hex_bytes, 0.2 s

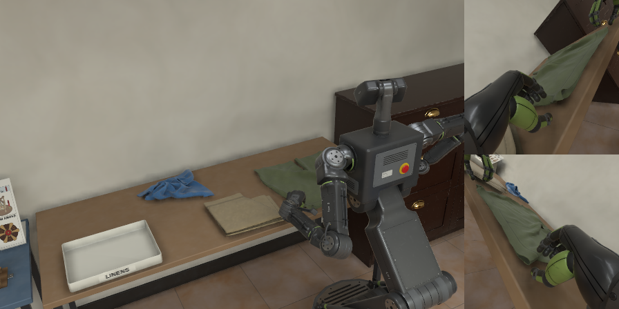R 628 1130 1836, -52 83 20, -78 -56 30, 31, tips 15 24 124, 21 70 125, 4 70 125, -13 70 122, -27 72 109. L 245 1129 1664, 19 83 52, -29 55 -78, 30, tips 15 -24 124, 21 -69 125, 4 -70 125, -12 -70 121, -27 -72 110. Base. Camera 1166, -3 45 89, 100 6 0

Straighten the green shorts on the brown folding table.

77380773489184C777AE380080080080080080080080080080080080080080080076481C71377C827879AFC800800800800800800800800800800800800800800800800800800
